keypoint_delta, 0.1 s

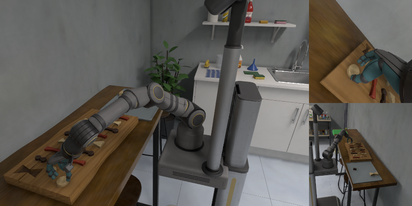R -309 520 510, -1 100 2, -96 -2 26, 39, tips 13 14 105, 20 65 105, 5 65 105. Base. Camera 580, 0 43 90, 100 -1 0

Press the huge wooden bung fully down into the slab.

R473492506514499495495501500t500494500i500505500m500505500 B500500500
